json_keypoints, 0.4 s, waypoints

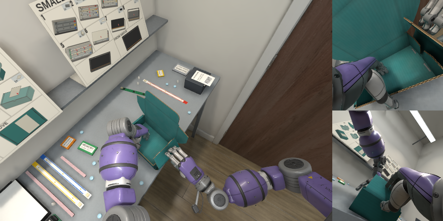R 504 75 932, 83 31 -46, 43 17 89, 42, tips 15 19 124, 21 76 126, 4 75 126, -13 76 122. L 637 171 880, -13 23 -96, -51 82 27, 81, tips 15 2 124, 21 -93 126, 4 -95 125, -12 -95 121. Base. Camera 305 187 1620, 51 -23 -83, -40 -92 0
{"right": {"points": [404.5, 37.2, 987.6, 490.5, 69.7, 904.4, 517.3, 80.1, 959.4], "thumb": [14.6, 18.8, 123.9], "index": [21.0, 76.4, 125.8], "middle": [4.0, 75.4, 125.7], "ring": [-13.0, 76.1, 122.0]}, "left": {"points": [653.4, 143.2, 995.3, 611.8, 212.3, 893.1, 663.0, 129.4, 866.2], "thumb": [14.9, 2.0, 124.1], "index": [21.4, -93.1, 125.8], "middle": [4.2, -95.1, 125.0], "ring": [-12.3, -94.7, 121.4]}, "base": [0.0, 0.0, 0.000]}

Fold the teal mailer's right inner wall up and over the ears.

{"right": {"points": [421.2, 42.9, 989.0, 506.9, 75.3, 905.4, 533.9, 85.8, 960.2], "thumb": [14.7, 18.7, 123.9], "index": [20.8, 75.3, 125.1], "middle": [4.0, 75.0, 125.7]}, "left": {"points": [652.0, 140.9, 973.8, 606.5, 216.0, 877.3, 656.7, 132.9, 843.6], "thumb": [14.8, -1.3, 125.4], "index": [23.4, -97.0, 125.9], "middle": [3.5, -99.3, 126.0], "ring": [-12.3, -94.9, 121.3]}}
